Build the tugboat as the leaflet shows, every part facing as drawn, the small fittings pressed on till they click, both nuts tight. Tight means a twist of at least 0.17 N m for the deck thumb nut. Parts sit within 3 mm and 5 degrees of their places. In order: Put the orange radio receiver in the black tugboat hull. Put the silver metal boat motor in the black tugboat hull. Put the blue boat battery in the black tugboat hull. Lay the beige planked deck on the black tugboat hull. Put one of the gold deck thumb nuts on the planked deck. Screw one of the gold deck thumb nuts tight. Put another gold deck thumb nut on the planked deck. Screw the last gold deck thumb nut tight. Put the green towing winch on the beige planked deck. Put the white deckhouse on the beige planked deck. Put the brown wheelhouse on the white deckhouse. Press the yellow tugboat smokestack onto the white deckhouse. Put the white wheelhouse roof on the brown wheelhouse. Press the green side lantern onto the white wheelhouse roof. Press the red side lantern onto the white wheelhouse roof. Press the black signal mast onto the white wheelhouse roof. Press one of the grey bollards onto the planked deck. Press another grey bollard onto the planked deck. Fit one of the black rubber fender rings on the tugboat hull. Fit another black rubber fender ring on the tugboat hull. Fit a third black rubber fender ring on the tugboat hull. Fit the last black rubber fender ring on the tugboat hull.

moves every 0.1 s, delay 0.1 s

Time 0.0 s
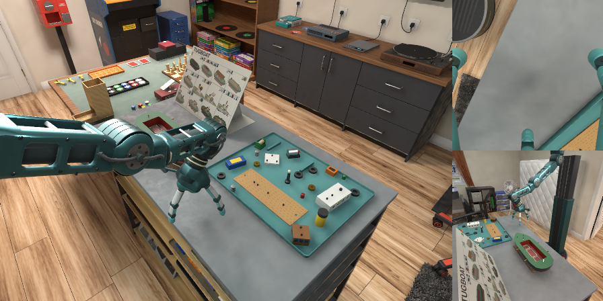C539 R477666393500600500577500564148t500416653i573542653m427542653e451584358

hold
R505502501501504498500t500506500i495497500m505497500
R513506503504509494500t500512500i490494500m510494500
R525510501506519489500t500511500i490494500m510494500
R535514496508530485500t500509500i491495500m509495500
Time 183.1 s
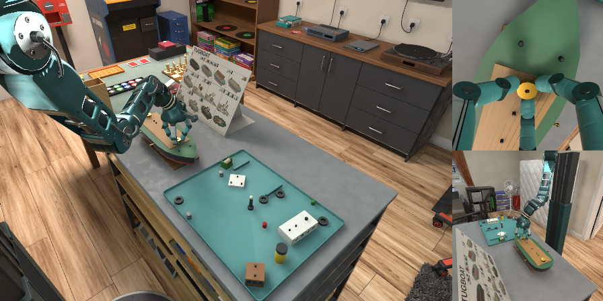C539 R454663472499600499418499443022t500480652i517510651m484509651e427606397

R501500501501465500500m502499501
R500500501501488500500t500499501
R499501499500517500500i500500501m501500499
R500501499499539500500t500505498i493496497m506496496
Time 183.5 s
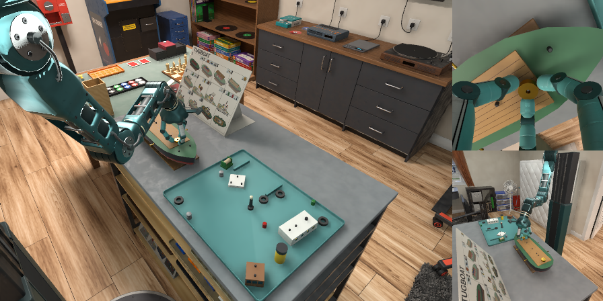C539 R454663472500600500455500411024t500479652i519511652m484509653e429608393

R500500500500551500500t500510495i487492494m512493493
R500499501500554499500t500514494i484491492m515491492
R501499501500554499500t500512495i488493494
R502499500500555500500
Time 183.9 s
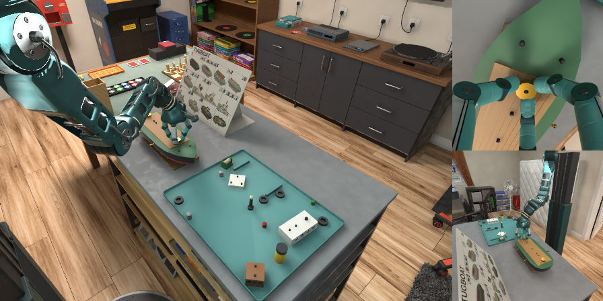C539 R454663472499600500407499464018t500481652i515508650m486508651e427603402

R501499500500555500500
R501499500499554500500
R501499499499551500500
R501499499499548500500
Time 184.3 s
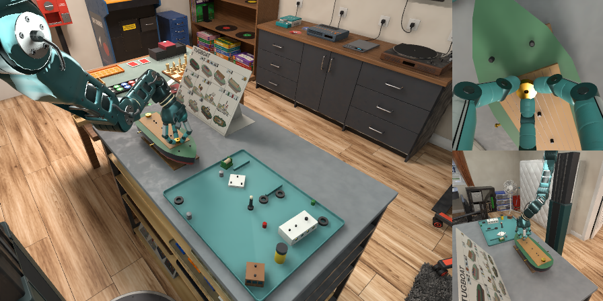C539 R454663472500600501405499531018t500481652i515508650m486508651e428595413

R501499499499537500500t500506497i494496497m508495496
R501499498t500501500i499500500m501499500
R500499499500493501500t500499500i501500500m499500500
R500500499500470501500t500499500
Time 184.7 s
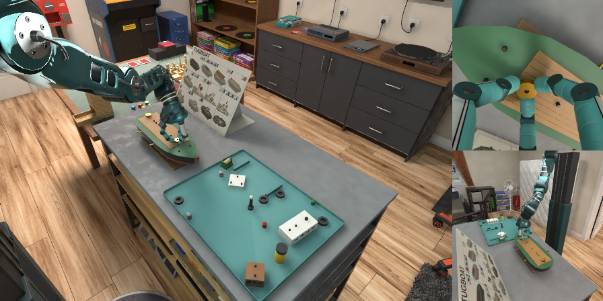C539 R454663472500600500432500573020t500480652i516509651m485509652e431584423

R500500499500454501500m500500499
R500500498500447500500
R500500499501446500500
R499501500501446500500
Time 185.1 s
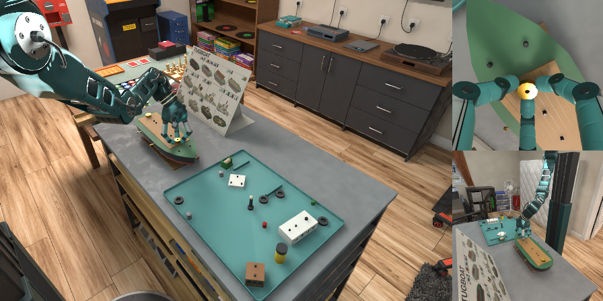C539 R454663472499600499404499527022t500479652i517510651m484509652e428595413

R499501500501446500500
R500500499501445500500
R501500500501445500500i499499499
R501500500501446500500
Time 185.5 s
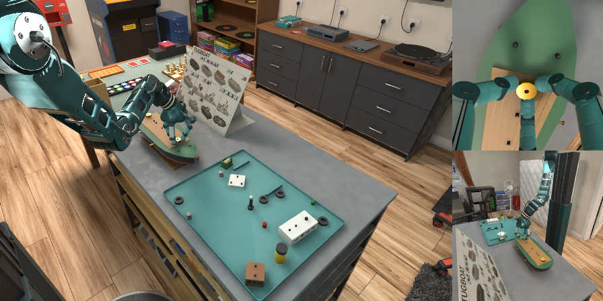C539 R454663472499600499413499451022t500479652i517510651m484509651e427605399

R501500500501454500500
R501500501501474500500
hold
R500500500501499501500m502499500
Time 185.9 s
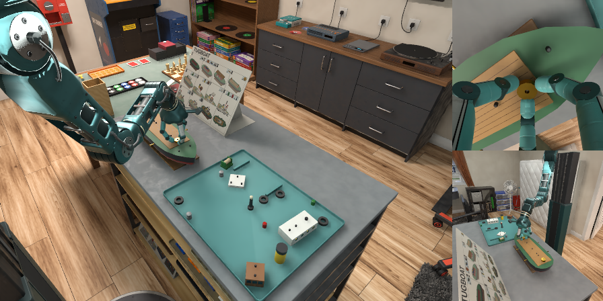C539 R454663472500600499457500410022t500479652i517510651m484509651e429608393

hold
hold
R500501500500502500500t500503501i503502502m498501501
R500501501499507500500t500504501
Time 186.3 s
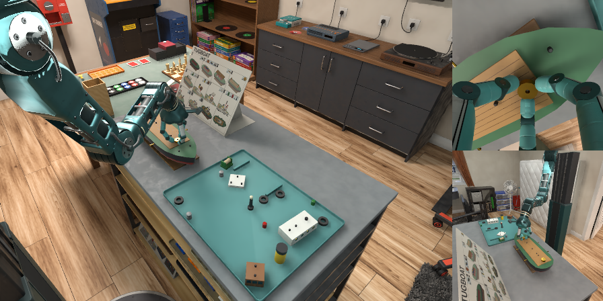C539 R454663472500600500457500409022t500479652i517510651m484509652e429608392

R499501500499524500500
R499501500499542500500t500502498i497498499m505497498
R500501500500551500500t500506496i490494496m511494495
R500501500500553500500t500511494i485491493m516491492
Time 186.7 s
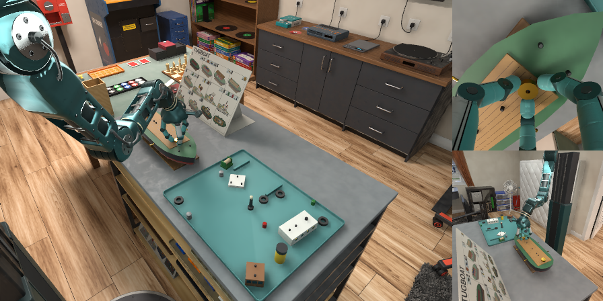C539 R454663472499600500424499435022t500481653i518510652m484509652e427606397

R500500499499554499500t500512494i487492493m515491492
R500500499499554499500m514492492
R500500499499554500500
R500499499500553500500t500511495
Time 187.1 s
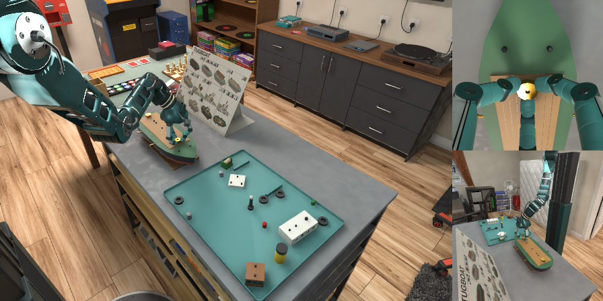C539 R454663472500600500400500506018t500482651i516509651m486508651e427598410

R500499499500549500500
R499499499499545500500
R499499499499533500500t500505498i494496497m507496497
Rt500501500i499500500m501500500
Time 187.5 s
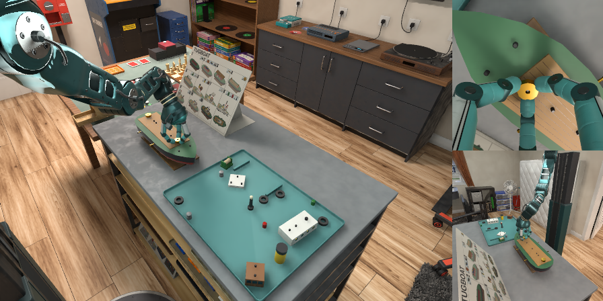C539 R454663472500600500422500562018t500482652i516509651m486508651e430587420

R499499499500491500500t500499500i501500500m499500500
R499500499500468501500t500498500i501501500m499501500
R499500499500453501500
R500500500500448500500
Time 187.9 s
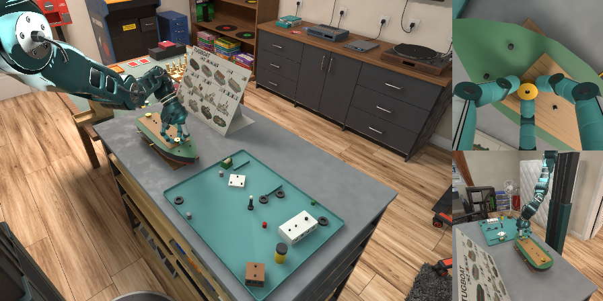C539 R454663472499600500418500557022t500480652i517510651m484509652e429588419

R500500500501447499500t500501499m500500499
R500500500501446500500i499500500
R500500499501446500500
R501500499501447500500
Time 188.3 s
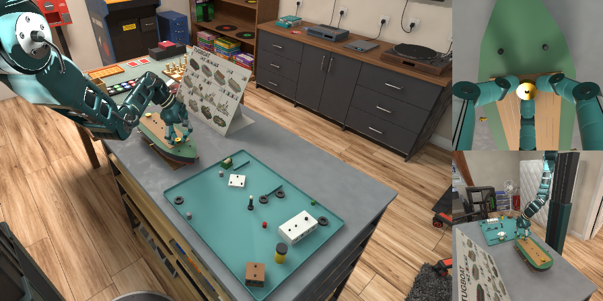C539 R454663472499600499401499485023t500479652i517510651m484509651e427602405

R500500499501447500500
R500500500500447500500
R501500500501457500500t500498501i498499501m502499501
R501500500501478500500i502501501
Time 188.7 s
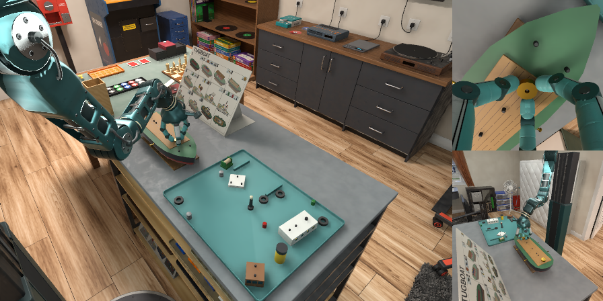C539 R454663472500600499439499421023t500479652i517510652m484509651e428607394

R501500500500505500500
R500501500499531500500t500502499i497498498m501499499
R500501500500547500500t500507497i490494496m507496496
R500500501500553499500t500512495i484491492m513492492
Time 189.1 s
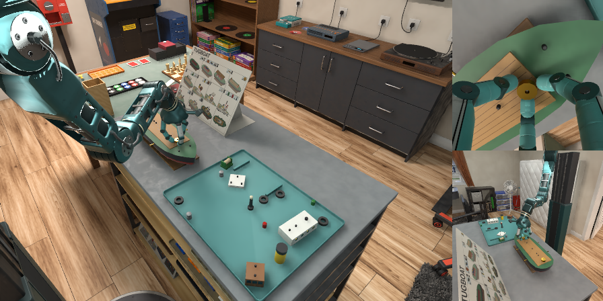C539 R454663472499600499432499426023t500479652i517510652m484509652e427607396

R501500501500554499500t500512495i485492492m515491491
R501499501500554500500
R501499501500554500500m514492492
R501499501499554500500i487493493
